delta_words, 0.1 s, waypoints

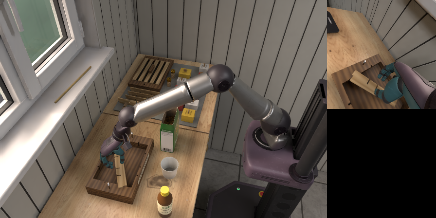R -199 944 673, 18 98 -2, -96 17 -21, 29, tips 15 24 125, 24 68 126, 6 68 126, -10 40 65, -21 40 58. Base. Camera 1052, 0 69 72, 100 1 0

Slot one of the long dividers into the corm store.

R left 3 down 11 away 1 tipnear 1 ccw 1 tipright 7 open 5t500498500i500503500m500504500r500500501l500500501 B500500500
